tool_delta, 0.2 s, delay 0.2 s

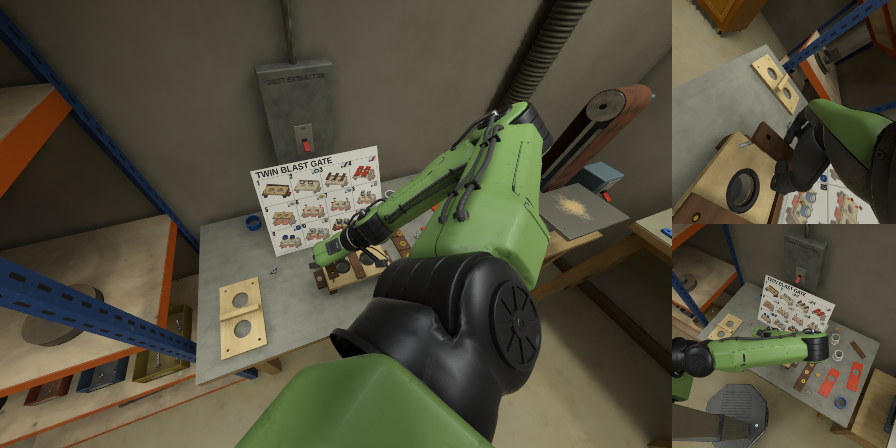R -28 600 330, -10 95 31, -95 0 -32, 16, tips 16 23 107, 18 63 109, 7 45 63, -10 43 56. Base. Head -49 52. Camera 705, 0 78 62, 100 0 0

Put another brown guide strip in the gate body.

R503497503499501505485t500503498i501493497m500500500r500500500 B500500500
